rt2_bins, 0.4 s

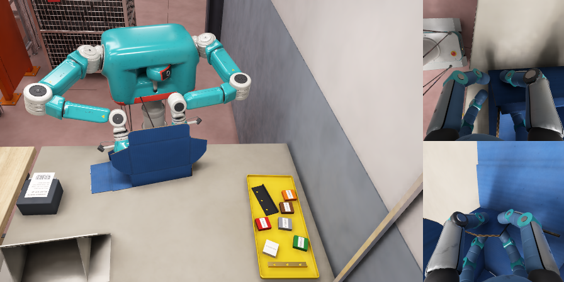R 497 -205 45, 55 1 -84, -58 73 -37, 22, tips 0 -18 123, 17 0 122, 0 17 122, -18 0 122. L 412 43 36, 16 4 -99, 72 68 15, 30, tips 0 21 121, 17 0 119, 0 -22 120, -24 0 120. Base. Camera 1393 -240 1061, -66 29 -70, 34 94 7

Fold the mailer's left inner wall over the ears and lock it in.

0 128 130 165 130 129 128 206 128 129 129 125 128 128 128 127 129 130 128 129 128 128 128 128 128 128 207 128 125 127 126 128 128 128 130 128 131 128 128 128 128 128
